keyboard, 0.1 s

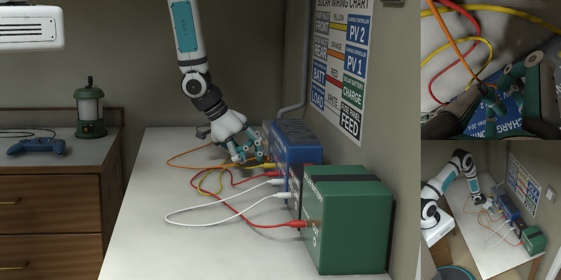R 108 412 1242, 57 82 2, 82 -57 4, 38, tips 0 28 100, 26 -8 108, 16 21 146, -16 21 146, -25 -8 109. Base. Camera 456, 0 28 96, 100 0 0

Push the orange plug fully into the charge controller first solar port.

> x3 middle -2 -3 0 ring 3 -3 0
